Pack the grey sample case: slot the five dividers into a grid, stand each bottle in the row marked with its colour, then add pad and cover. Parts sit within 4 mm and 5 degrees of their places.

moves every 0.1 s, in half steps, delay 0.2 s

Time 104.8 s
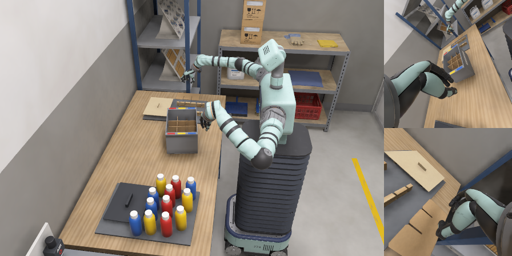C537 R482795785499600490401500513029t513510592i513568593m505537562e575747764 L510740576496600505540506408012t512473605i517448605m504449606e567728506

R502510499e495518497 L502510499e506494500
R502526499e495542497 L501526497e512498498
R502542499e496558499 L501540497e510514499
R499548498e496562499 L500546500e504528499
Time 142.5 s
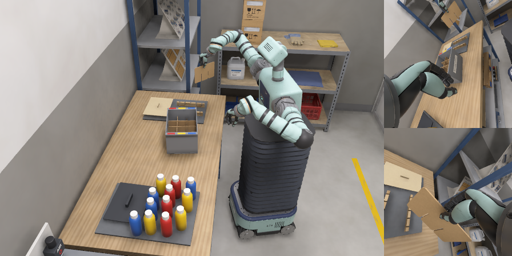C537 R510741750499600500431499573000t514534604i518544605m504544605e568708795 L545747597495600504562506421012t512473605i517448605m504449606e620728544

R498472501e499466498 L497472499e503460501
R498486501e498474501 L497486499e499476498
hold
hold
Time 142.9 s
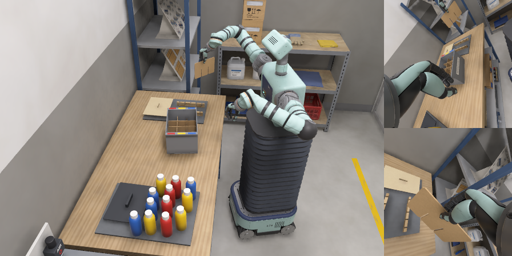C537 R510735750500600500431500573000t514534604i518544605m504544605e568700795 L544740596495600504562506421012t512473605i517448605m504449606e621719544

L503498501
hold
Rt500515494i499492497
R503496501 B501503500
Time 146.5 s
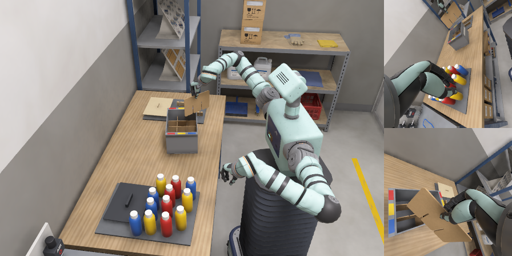C537 R496736641499600500440499580000t513534604i518545605m504544606e554699682 L532741487495600504561506421012t512473605i517448605m504449606e608719434

R461502497501532504500e467482462
R463506497501532504500e464486459
R463510497501532504500e467488460
R462520499502532506500e464494459
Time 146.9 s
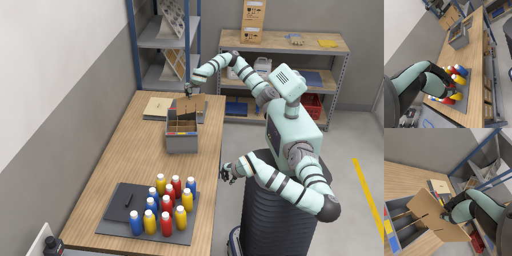C537 R485737640497600501464498593000t513534604i518545605m504544606e547695674 L532741487495600504561506421012t512473605i517448605m504449606e608719434

R465532500500532506500e462502459
R468550499499528504500e464510465
R473564500499524504500e464522471
R485558500501514502500e474526485
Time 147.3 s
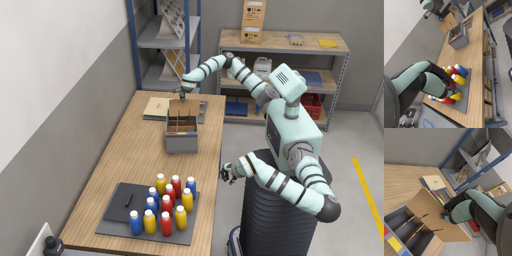C537 R478745640495600502485497599000t513534604i518545605m504544606e539695666 L532741487495600504561506421012t512473605i517448605m504449606e609719434

R496540501501504502500e484524496
R503518501
hold
hold
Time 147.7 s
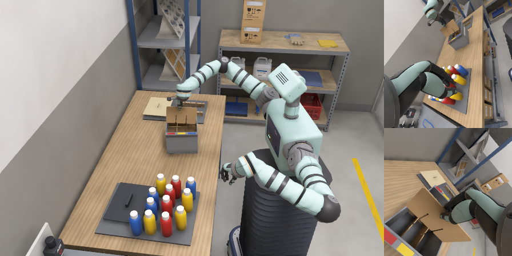C537 R476755640494600503491497600000t513534604i518545605m504544606e536700664 L532741487495600504561506421012t512473605i517448605m504449606e609719434

R503498501
hold
hold
R501496502
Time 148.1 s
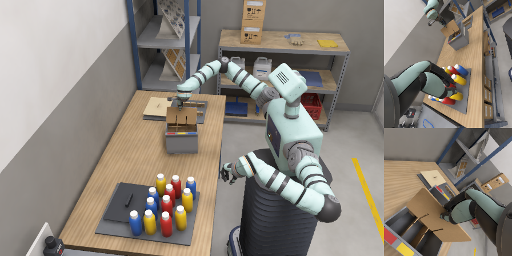C537 R476755640494600503491497600000t513534604i518545605m504544606e536700664 L532741487495600504561506421012t512473605i517448605m504449606e609719434

R501496502
hold
R503498501
hold
hold
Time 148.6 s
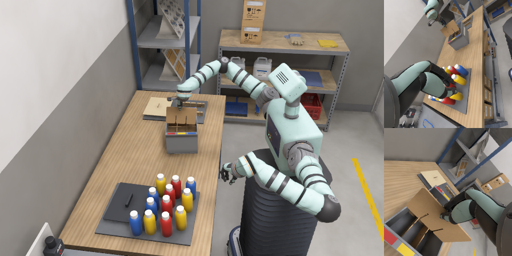C537 R475755640494600503491497600000t513534604i518545605m504544606e536700664 L532741487495600504561506421012t512473605i517448605m504449606e609719434

R502504499504502499500
R502510499506502500500
R500516500504502501500
R501518502
R503512501
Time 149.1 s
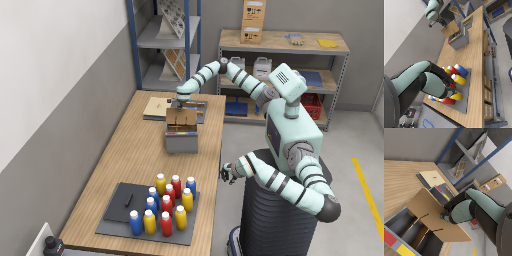C537 R475758640494600506492494600000t513534604i518545605m504544606e534701663 L532741487495600504561506421012t512473605i517448605m504449606e609719434

R507506502
R511502501
R511502501
R507502502
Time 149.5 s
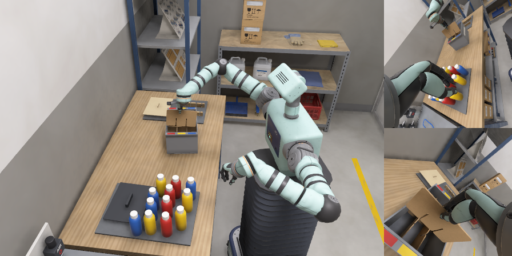C537 R476760640494600506492494600000t513534604i518545605m504544606e534702663 L532741487495600504561506421012t512473605i517448605m504449606e609719434

R503502501
R501506502
R501510502
R498516501499500498500
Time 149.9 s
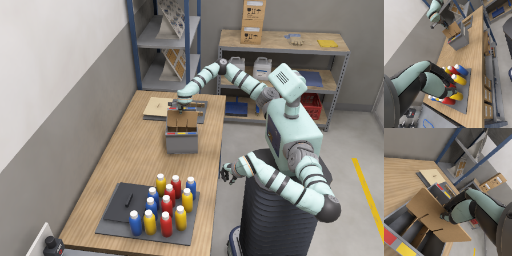C537 R476761640494600506492494600000t513534604i518545605m504544606e534702663 L532741487495600504561506421012t512473605i517448605m504449606e609719434

R498520501501500496500
R494528500501500491500
R490532501501500489500
R492524502500500492500
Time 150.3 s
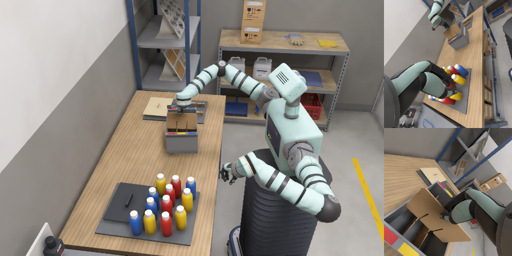C537 R475767640499600506492494599000t513534604i518545605m504544606e532705662 L532741487495600504561506421012t512473605i517448605m504449606e609719434

R498510501
R503502501499500498500t501515494i498491496
hold
hold
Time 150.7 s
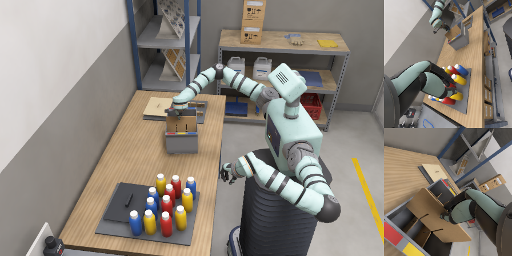C537 R474770640503600506492494600000t513534604i517545605m504544606e530707660 L532741487495600504561506421012t512473605i517448605m504449606e609719434

hold
R501500502500496500500
R501502502500494500500
R501504502500496500500
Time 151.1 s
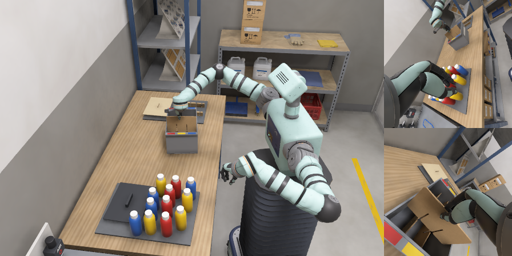C537 R474770640503600506491494599000t513534604i517545605m503544605e530707660 L532741487495600504561506421012t512473605i517448605m504449606e609719434

R503506501500496500500
R503512501
R503516501
R503516501
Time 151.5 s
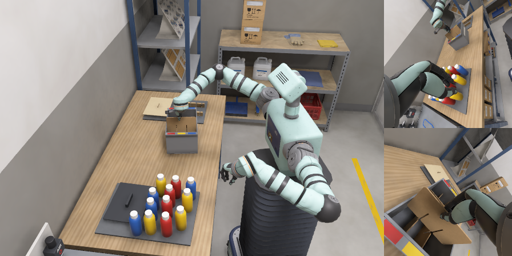C537 R474772640503600506488494599000t513534604i517545605m503544605e530708661 L532741487495600504561506421012t512473605i517448605m504449606e609719434

R503514501
hold
R503500501
hold
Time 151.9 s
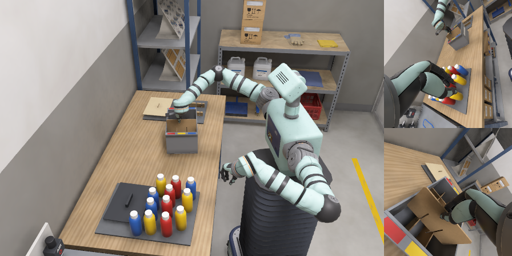C537 R474776640503600506488494599000t513534604i517545605m503544605e529710661 L532741487495600504561506421012t512473605i517448605m504449606e609719434

hold
R503516501
R503536501
R501548502501498502500
R501552502t500515494i500492497
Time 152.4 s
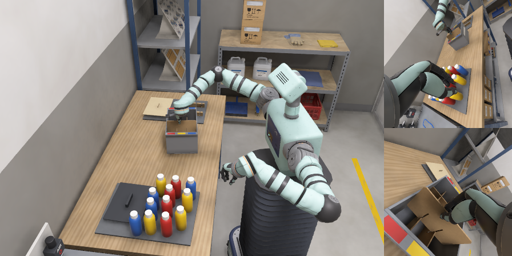C537 R474781640503600507488494599000t513534604i517545605m503544605e528713660 L532741487495600504561506421012t512473605i517448605m504449606e609719434

R502554499
R503552501e491540497
R503542501500498500500e493536498
R503532501
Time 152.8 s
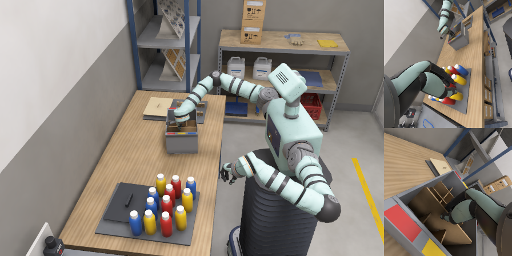C537 R474792640502600507487493599000t513534604i517545605m503544606e526720660 L532741487495600504561506421012t512473605i517448605m504449606e609719434

R503524501
R503520501
R503508501
hold
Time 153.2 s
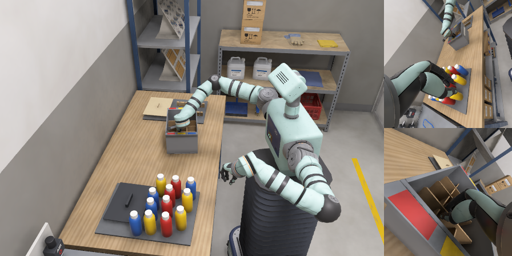C537 R474799640502600507486493599000t513534604i517545605m503544606e526725659 L532741487495600504561506421012t512473605i517448605m504449606e609719434

hold
Rt500511496i500493497m500496498
Rt500504499i500498499m500499499
R503500501t500499500i500501500m500501500
Rt500499500i500501500m500501500
Rt500498500i500502500m500502500
Rt500498500i500502500m500503500
Rt500495500i500505500m500507500
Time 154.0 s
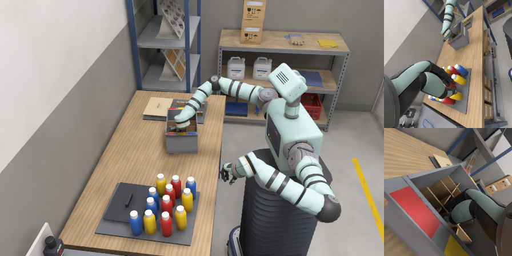C537 R474799640502600507486493599001t513532605i517547605m503545606e526725660 L532741487495600504561506421012t512473605i517448605m504449606e609719434

Rt500496500i500504500m500505500
hold
Ri501501500
hold
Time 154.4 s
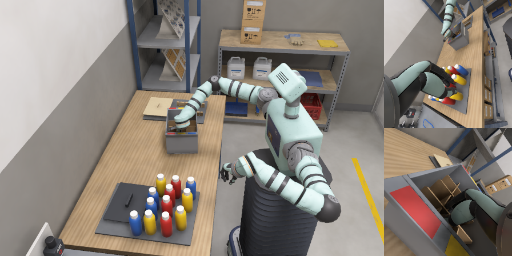C537 R474799640502600507486493599011t513528605i517551605m503551606e526725660 L532741487495600504561506421012t512473605i517448605m504449606e609719434

hold
R501480502
R501462502
R503446501
R504434501t500497500i500502500m500503500
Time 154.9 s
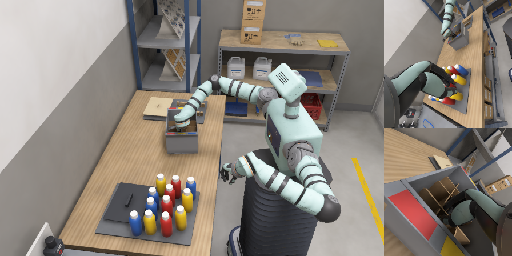C537 R474795640502600507486493599011t513528605i518551605m503551606e526722660 L532741487495600504561506421012t512473605i517448605m504449606e609719434

R503424501t500492500i500508500m500508500
R503418501t500487500i500513500m500513500
R503410501t500486500i500514500m500513500
R501404502
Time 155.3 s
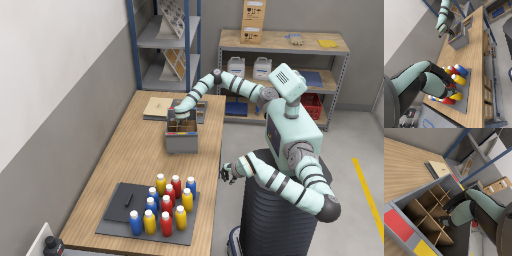C537 R474777640502600507486494599030t513518605i518561605m503561606e529713661 L532741487495600504561506421012t512473605i517448605m504449606e609719434

R500402500
R503406501e515456493
R503426501
R503452501
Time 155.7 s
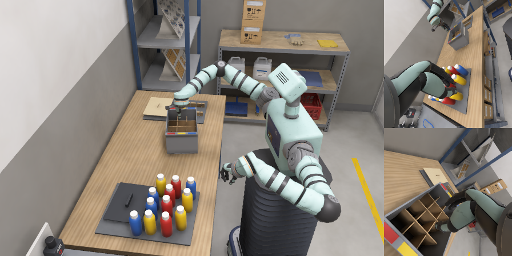C537 R474759640502600507486494599043t513511605i518568605m503567606e533701661 L532741487495600504561506421012t512473605i517448605m504449606e609719434

R503476501
R501492502
hold
R503498501
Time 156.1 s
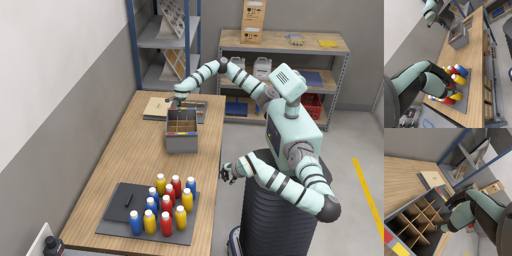C537 R474753640502600507486494599044t513511605i518568605m503567606e534698660 L532741487495600504561506421012t512473605i517448605m504449606e609719434

hold
hold
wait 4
R503500495496500501500
R499504482492498502500
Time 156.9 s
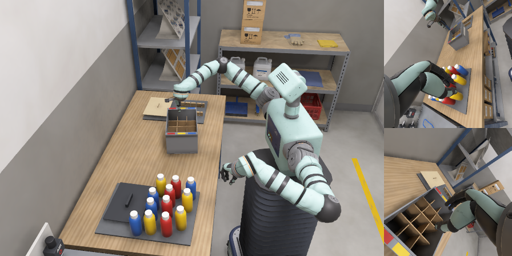C537 R474753640502600507486493599044t513511605i518568605m503567606e534698660 L532741487495600504561506421012t512473605i517448605m504449606e609719434

R494510468489494504500e492502488
R490514455481492506500e491500486
R489518436473492506500e492504488
R490520419466492506500e488506483
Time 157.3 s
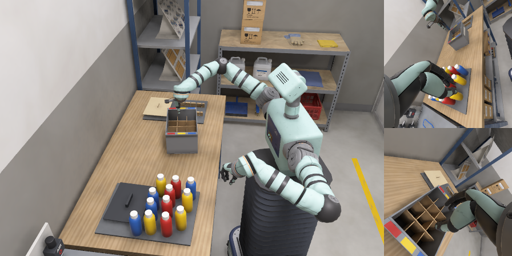C537 R472756632500600498483502598044t513511605i518568605m503568606e533698658 L532741487495600504561506421012t512473605i517448605m504449606e609719434

R492522400456494507500e485508479
R495522380445498506500e485510479
R499516360437502505500e484510474
R506508341427508502500e483512472
